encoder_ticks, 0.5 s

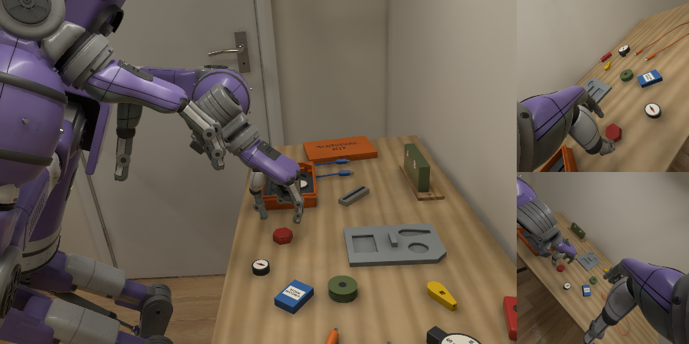R joints 8 69 91 133 101 -115 24, 274 -400 251, 0 0 -100, 100 0 0, 96, tips 15 -12 123, 21 106 124, 4 106 125, -13 107 122. L joints 115 -9 -86 93 47 -81 68, 439 -242 53, 0 0 -100, -83 56 0, 31, tips 15 -15 125, 15 -78 126, 6 -43 74, -10 -41 66. Torso joints 304. Base. Camera 307 -918 451, 14 90 -41, 97 -20 -11
2136,2835,3085,3556,3200,737,2323,96,15,-12,123,21,106,124,4,106,125,-13,107,122,3362,1948,1066,3105,2587,1128,2820,31,15,-15,125,15,-78,126,6,-43,74,-10,-41,66,304,0,0,2048

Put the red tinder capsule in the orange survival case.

2136,2835,3084,3556,3200,737,2323,96,15,-12,123,21,106,124,4,106,125,-13,107,122,3358,1947,1063,3103,2584,1132,2820,39,15,-9,125,15,-84,126,6,-44,73,-10,-41,65,304,0,0,2048
